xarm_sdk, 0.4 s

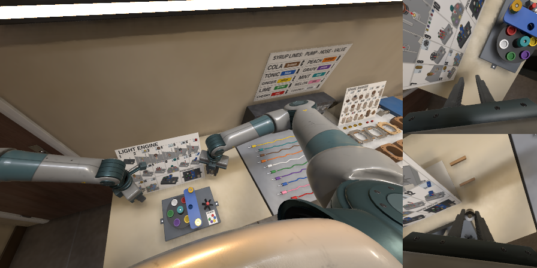R 413 -166 121, 1 0 -100, -54 -84 0, 29. L 388 201 150, 0 -1 -100, -85 -52 1, 35. Base. Camera 130 -21 815, 62 -18 -76, -28 -96 0
right.set_servo_cartesian([413.3, -165.7, 121.4, -180.0, -0.3, -32.9])
right.set_gripper_position(194)
left.set_servo_cartesian([387.8, 200.8, 149.5, 179.7, -0.3, -58.6])
left.set_gripper_position(235)
base.move(0.0, 0.0, 0.0)

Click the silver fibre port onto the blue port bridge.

right.set_servo_cartesian([332.4, -77.7, 147.0, -180.1, 0.1, -37.0])
right.set_gripper_position(0)
left.set_servo_cartesian([398.1, 214.2, 148.3, 179.9, -0.2, -58.0])
base.move(0.0, 0.1, 0.0)
